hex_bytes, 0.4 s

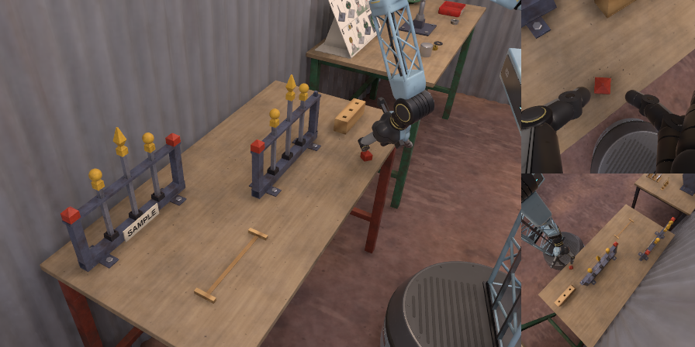R 384 888 1301, -15 83 54, 94 -4 33, 48, tips 0 -37 176, 30 120 161, 0 35 178, -30 116 164. Base. Camera 964, 0 61 79, 100 0 0

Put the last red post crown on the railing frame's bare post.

79183C850800800800AEA8008008008007EF80E800800800800800800800800800
